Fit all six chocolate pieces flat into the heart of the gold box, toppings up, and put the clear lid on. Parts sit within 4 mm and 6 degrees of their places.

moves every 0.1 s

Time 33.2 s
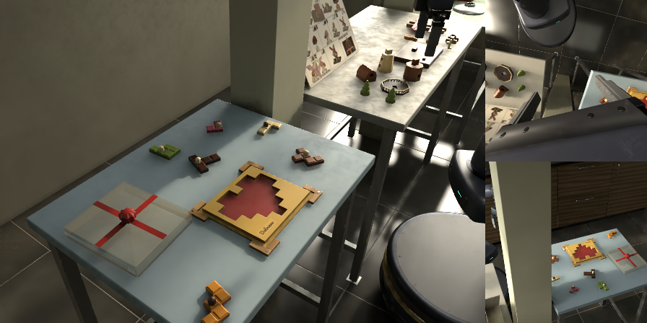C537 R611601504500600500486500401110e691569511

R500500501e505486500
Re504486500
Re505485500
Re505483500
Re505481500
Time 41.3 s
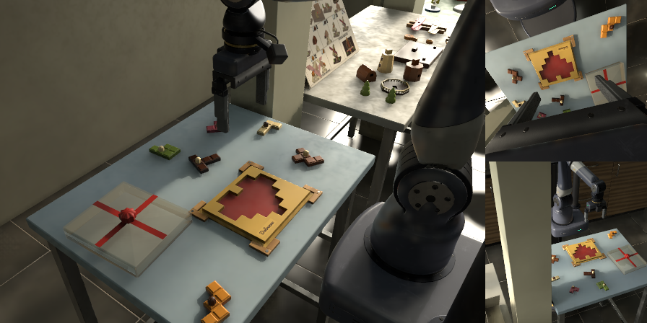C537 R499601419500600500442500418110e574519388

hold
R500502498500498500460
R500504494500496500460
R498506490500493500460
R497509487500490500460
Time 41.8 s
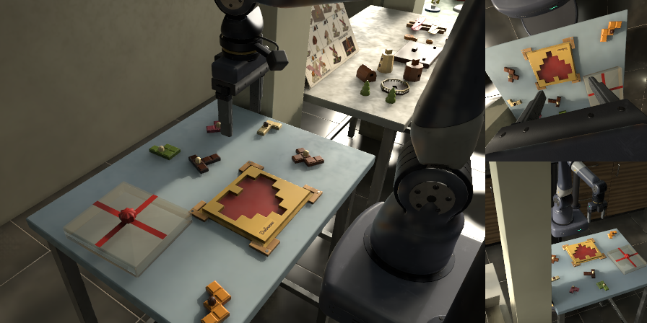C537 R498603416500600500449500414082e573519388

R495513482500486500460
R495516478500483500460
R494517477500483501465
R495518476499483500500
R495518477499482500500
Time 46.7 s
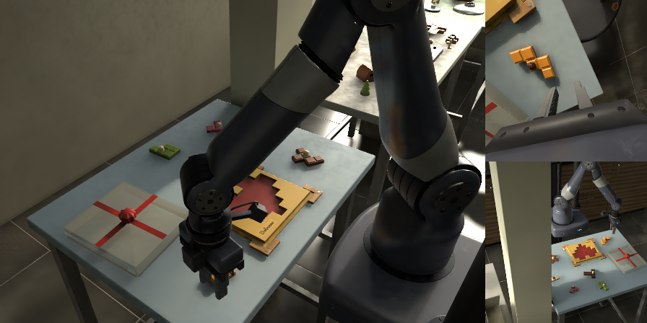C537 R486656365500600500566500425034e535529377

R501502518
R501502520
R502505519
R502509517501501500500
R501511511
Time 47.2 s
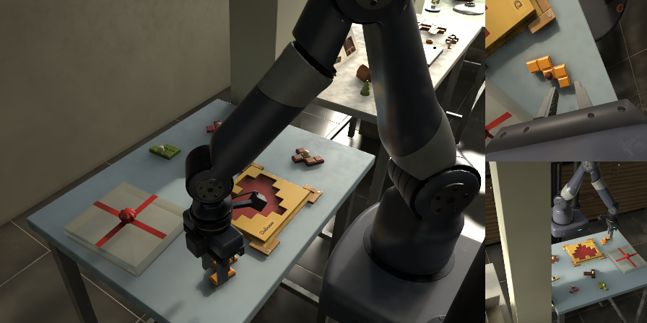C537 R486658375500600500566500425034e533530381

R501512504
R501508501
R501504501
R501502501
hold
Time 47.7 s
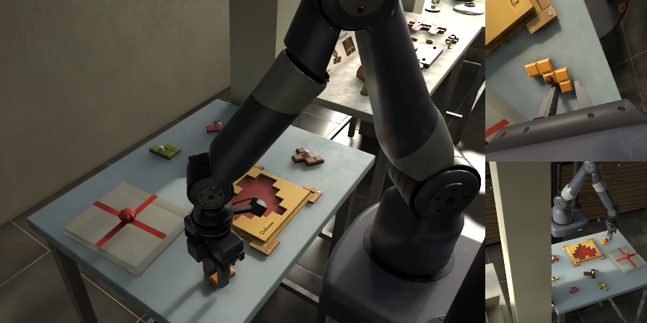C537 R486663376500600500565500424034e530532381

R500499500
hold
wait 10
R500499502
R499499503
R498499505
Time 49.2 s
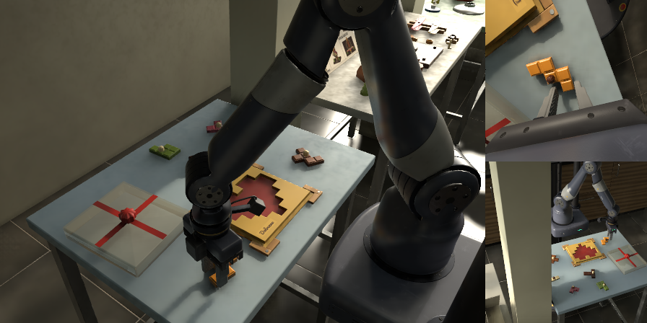C537 R485662376500600500565500424034e530532381

R497498507
R497498510
R498499512500501500500
R502500512
R506501510
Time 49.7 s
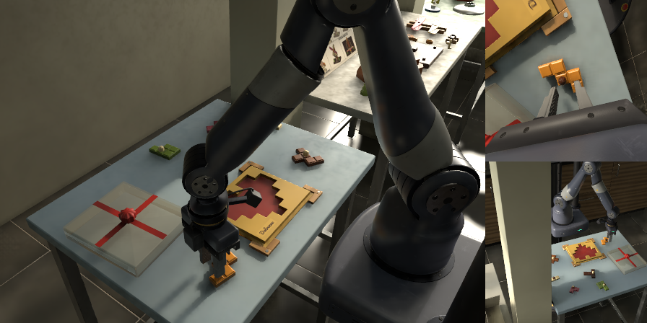C537 R484662382500600500565500424034e529532384

R508502508
R508502506
R505501505
R504501503500501500500
hold
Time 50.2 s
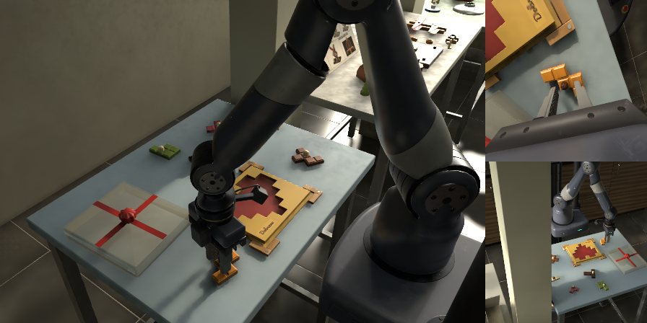C537 R487663384500600500564500423034e530531385

R502501501500500500500
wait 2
R501500501
R501499501
R502498501
R503497502
R503498503
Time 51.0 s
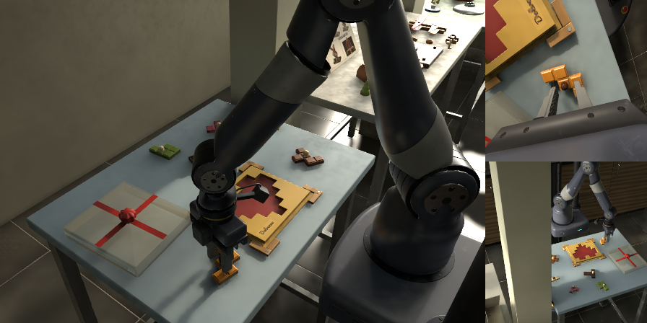C537 R488662385500600500564500423034e531531386

R503499503
R503500502
hold
R501500501500501500500
R501500501
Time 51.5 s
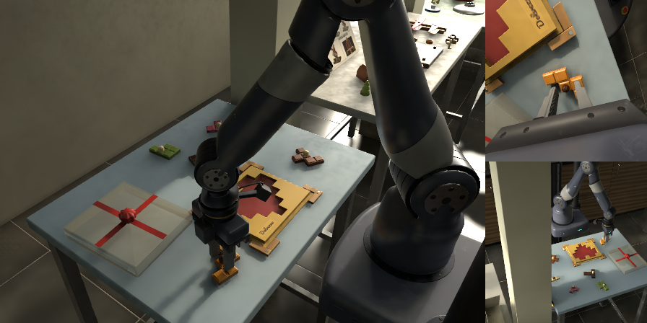C537 R488662386500600500564500423034e532531386

hold
hold
R501499500500500500495
hold
hold
R501500501500500501495
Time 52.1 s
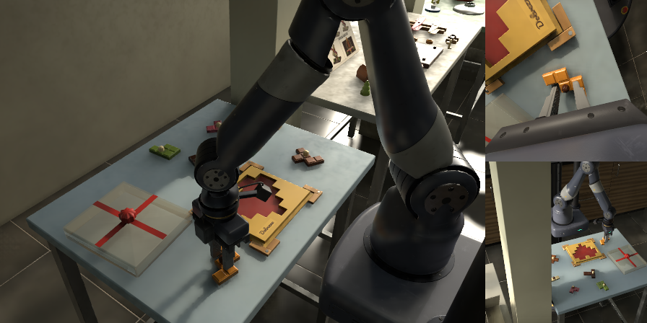C537 R488662386500600500564500423029e532531386

hold
R501499501500500500495
hold
R501500500500500500495
R501500500
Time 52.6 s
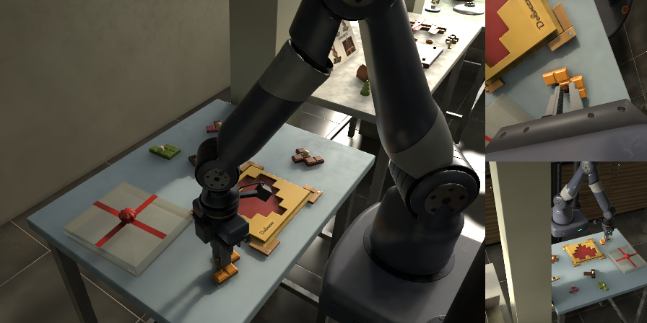C537 R488662386500600500564500423014e532531386

R501500500500500500496
hold
R501499501500500500496
hold
R500500500499500500505
R500500500
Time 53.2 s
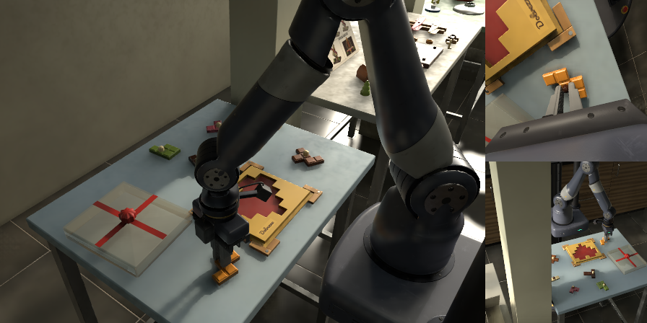C537 R488662386500600500564500423013e532531386

hold
hold
R501495501500501500500
R501489501500503500500
R502481501500507500500
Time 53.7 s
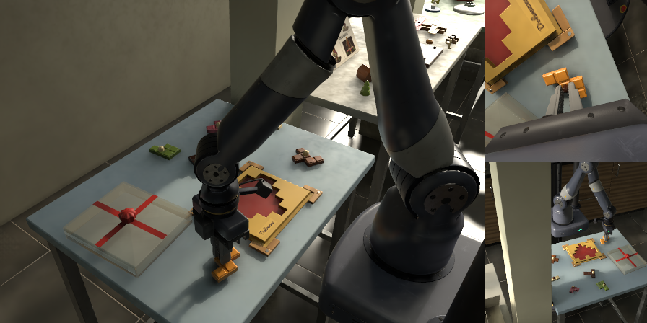C537 R488660386500600500562500422013e533530386

R502476501500510500500
R503479504500514500500
R505486507500517500500
R506493509500517500500
R507498510500517500500
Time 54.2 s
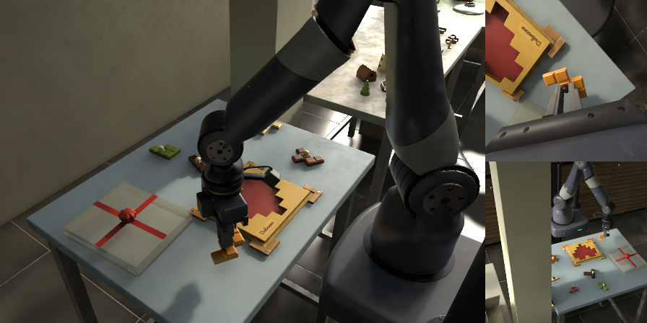C537 R490651389500600500536500407013e542526387

R507500510500518500500
R507499511500518500500
R507499511501517500500
R508500510501517500500
R508500510500517500500
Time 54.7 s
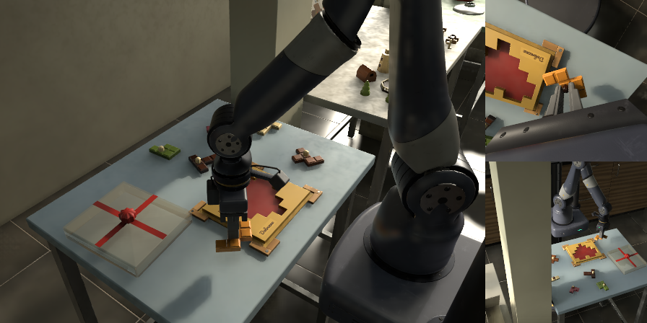C537 R494651394500600500503500400013e544525389

R507499511500517500500
R507499511500518500500
R507499510500518500500
R507499510500518500500
R508500510500517500500
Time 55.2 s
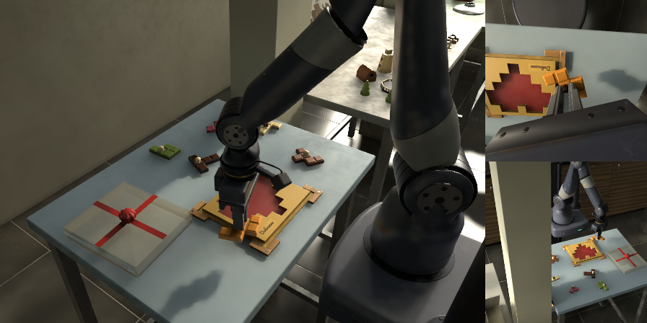C537 R498651400500600500470500405013e546524391

R508500510500517500500
R507500510500518500500
R507500510500517500500
R508500510500517500500
R508499511500518500500
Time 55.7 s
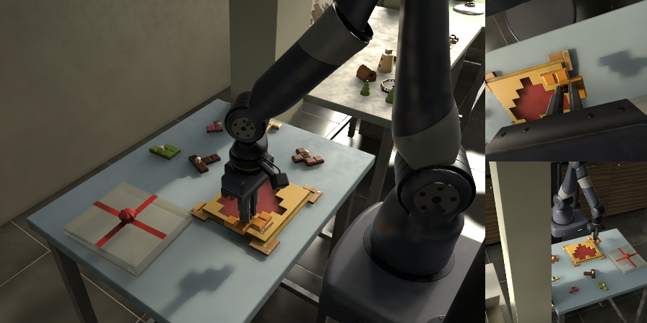C537 R501651405500600500440500420013e548524393

R507499511501518500500
R507499510501517500500
R508500510500517500500
R508500510500517500500
R507500510500518500500
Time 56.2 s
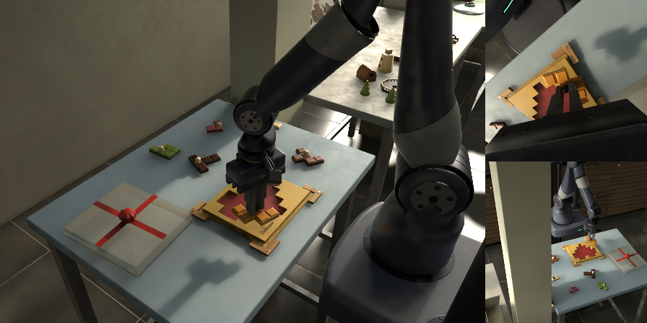C537 R505651411500600500417500444013e550523395

R507499510500517500500
R507499510500517500500
R508499510500518500500
R508500510500518500500
R508500511500518500500
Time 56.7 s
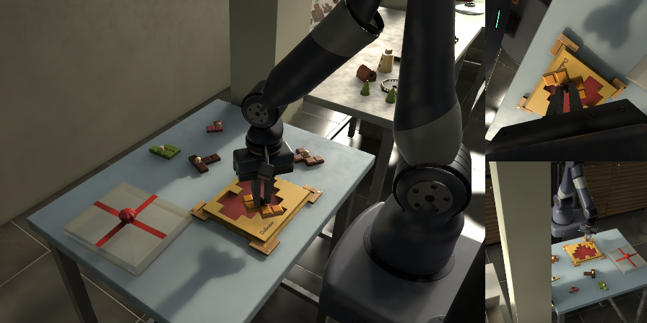C537 R509651416500600500403500475013e552523397

R507499510500517500500
R507499510501517500500
R507500510501518500500
R507500510500518500500
R507499510500517500500
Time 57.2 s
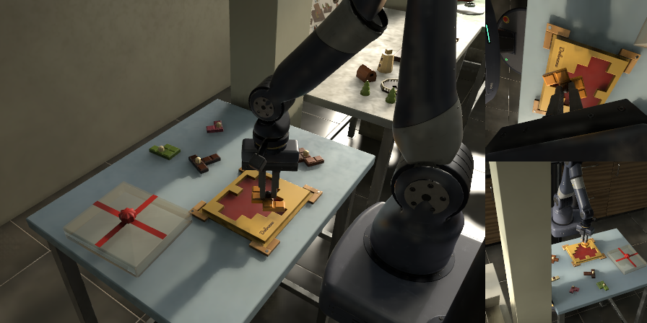C537 R512651422500600500400500508013e554523399

R508499511500517500500
R508500511500517500500
R507500510500517500500
R507500510500518500500
R507500510500517500500
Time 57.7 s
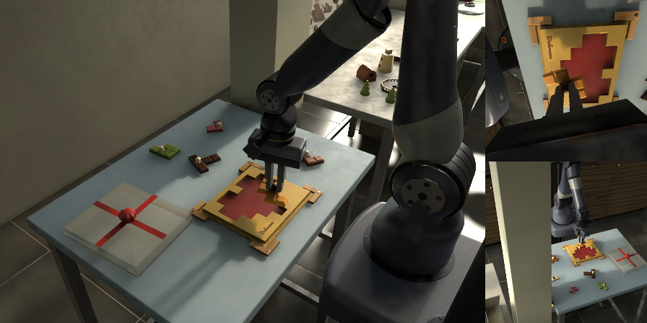C537 R516651427500600500408500540013e555522401

R507501509501516500500
R505506507501514500500
R503510504500511500500
R501509501500507500500
R501507500500504500500
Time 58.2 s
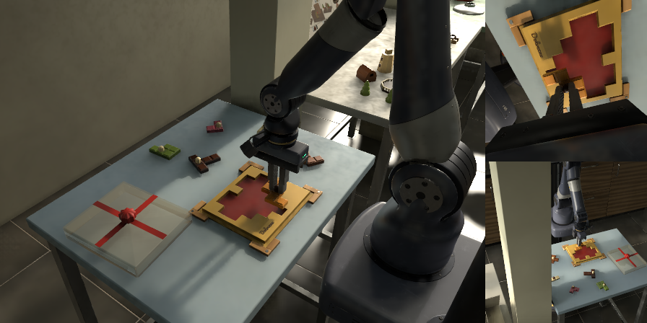C537 R518655430500600500418500558013e553524404

hold
hold
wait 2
R500500500
R500500499
hold
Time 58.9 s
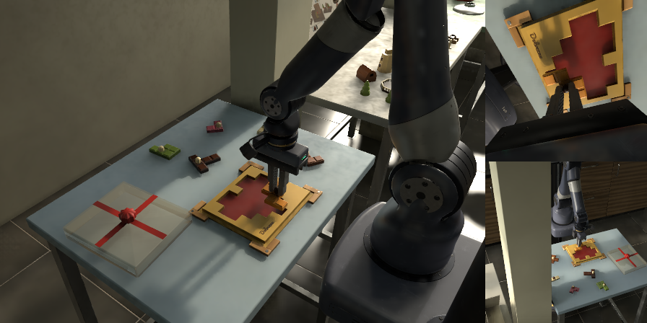C537 R518656429501600500419500558013e552524405

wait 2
R500500500
R500501500
R500503500
R500504501500501500500
R500504501
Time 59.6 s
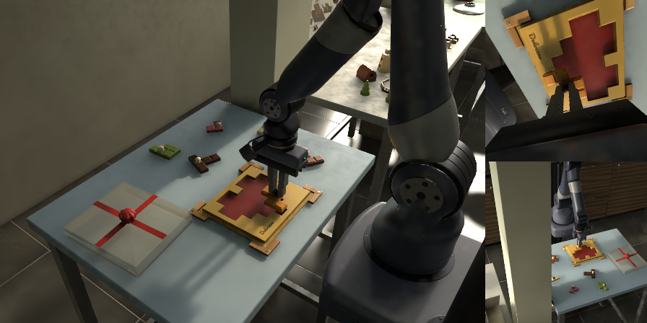C537 R518657429501600500419500559013e551525405

R500504501
R500504500
R500504500
R501504500
R501504500
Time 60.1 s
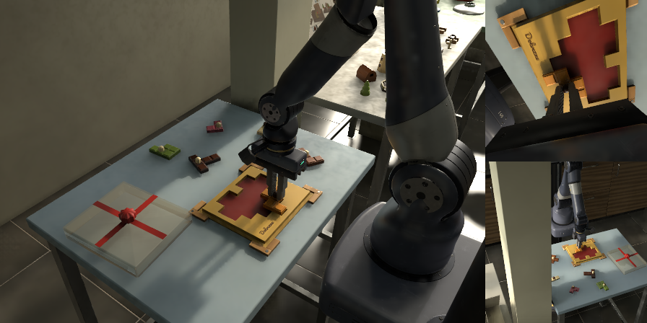C537 R517660430501600500419500559013e548526407

R501504500
R501504500
hold
R500501500
hold
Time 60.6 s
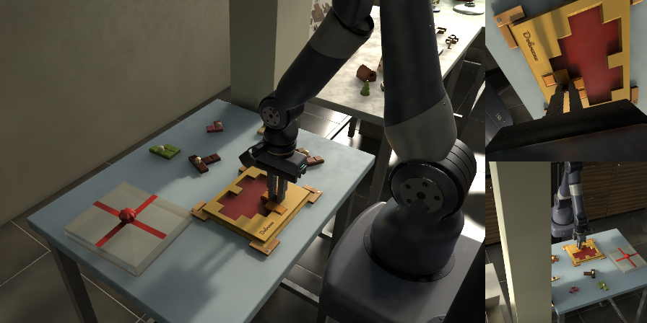C537 R517661430501600500419500559013e547526408

hold
R500501500500500500519
hold
hold
hold
R501499500
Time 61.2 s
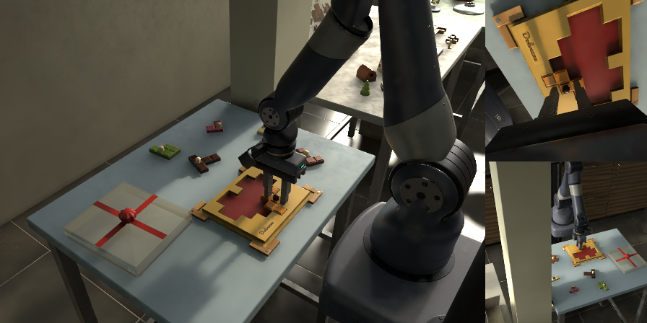C537 R517662430501600500419500559032e547527408

hold
hold
hold
R501498500
R501494500
R501488500
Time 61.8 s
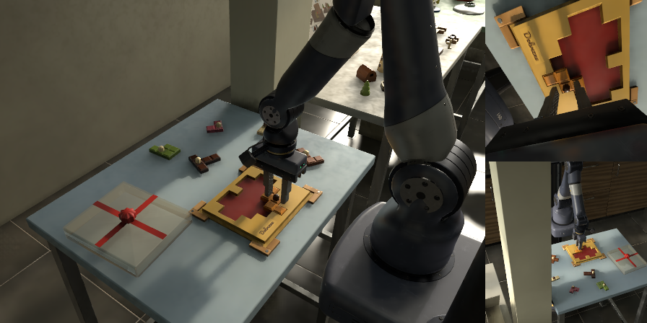C537 R517660430501600500419500559032e548526407

R500482500
R500482500
R501487500
R501493501
hold
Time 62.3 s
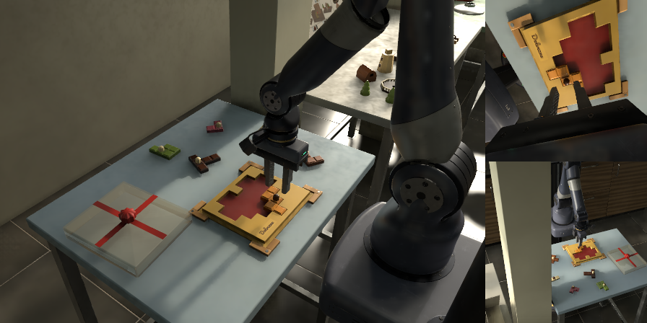C537 R518653430500600500419500559032e554523403

hold
R500500500
hold
R501500501500499500500
R503499504500497500500
R505498509500495501500
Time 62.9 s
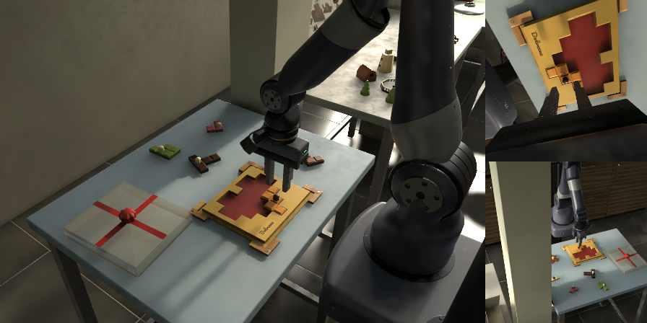C537 R518653431501600500418500557032e554523403

R507498513500492501500
R509498518500488500500
R512497523500485499500
R513496526500483500500
R513496527500482500500
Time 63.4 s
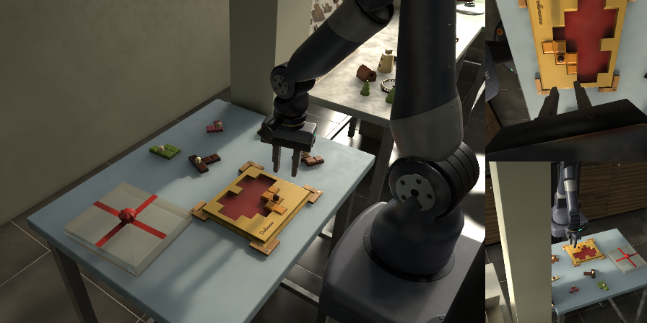C537 R523651441500600500407500537032e557523407

R513496527500482500500
R513497527501483500500
R514499526501483500500
R515502526500482499500
R515504525500483499500
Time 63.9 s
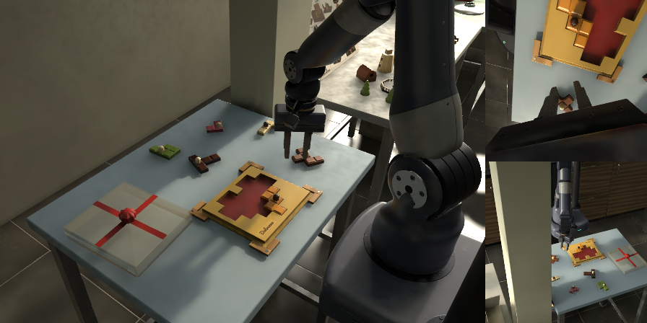C537 R531651457500600500400500501032e559525413

R514505527501483500500
R514506526500483500500
R514506525500482500500
R513505522501484500500
R511504518501488500500
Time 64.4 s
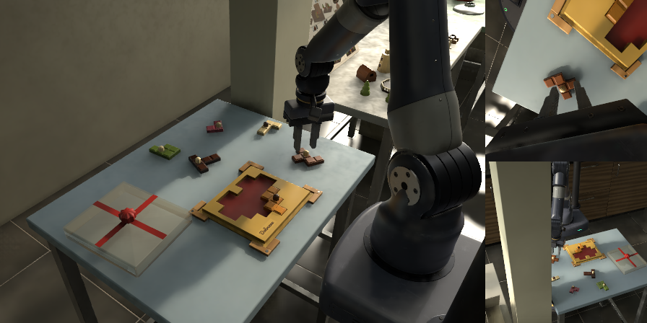C537 R538654470500600500404500470032e560528423

R507502513500492500500
R504501508500495500500
R502501504500497500500
hold
hold
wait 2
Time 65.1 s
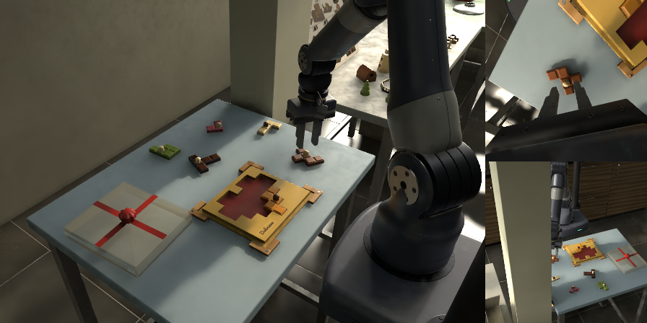C537 R539655473500600500407499464032e560529426

hold
hold
R500499499
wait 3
R501501500
R501503501
R500505501
R500507501
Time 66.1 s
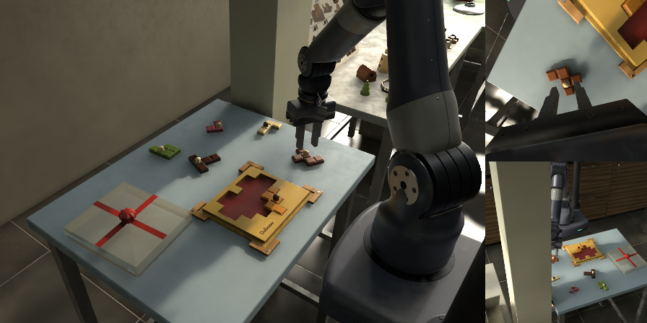C537 R539656474500600500407499464032e560530427

R500510500
R501511500
R501510500
R500508500
R500505500
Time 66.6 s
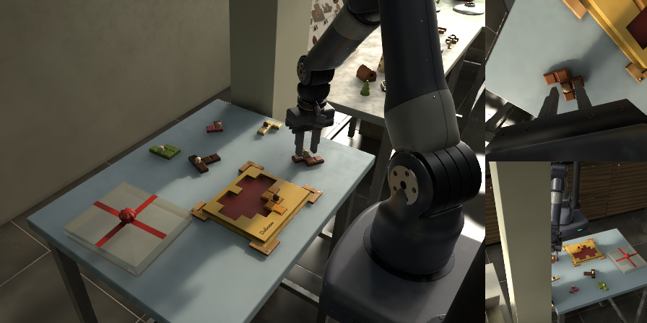C537 R539661474500600500407499464032e558532431

hold
hold
R501500500
hold
hold
R500500499501500500495
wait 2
